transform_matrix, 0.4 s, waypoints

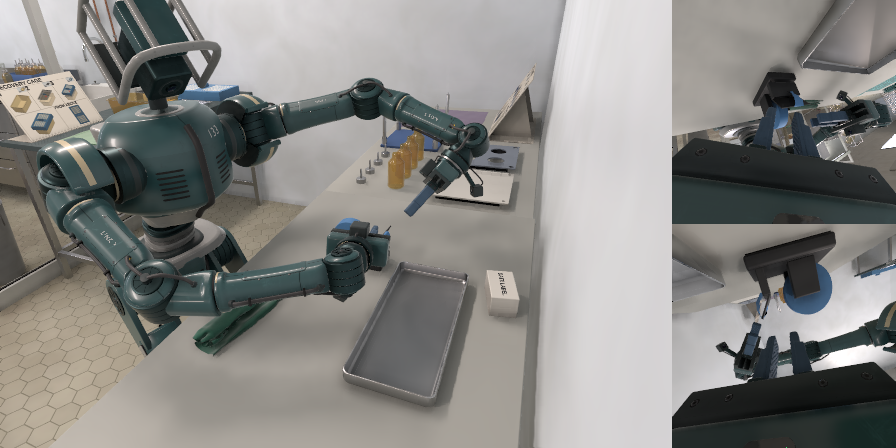R 478 143 1001, -42 89 -19, -91 -42 5, 18. L 497 284 995, -34 -69 -64, 50 -71 49, 24. Base. Camera 933 -485 1440, -57 67 -48, 77 63 -5
right matrix: 0.033 -0.908 -0.417 0.478 -0.194 -0.415 0.889 0.143 -0.980 0.052 -0.190 1.001; gripper: 0.018
left matrix: 0.794 0.502 -0.343 0.497 0.153 -0.711 -0.686 0.284 -0.588 0.493 -0.642 0.995; gripper: 0.024
base: 0.000 0.000 0.000

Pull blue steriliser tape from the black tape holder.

right matrix: 0.033 -0.908 -0.417 0.478 -0.194 -0.415 0.889 0.143 -0.980 0.052 -0.190 1.000; gripper: 0.017
left matrix: 0.609 0.734 -0.302 0.496 0.308 -0.570 -0.762 0.285 -0.731 0.370 -0.573 0.985; gripper: 0.019
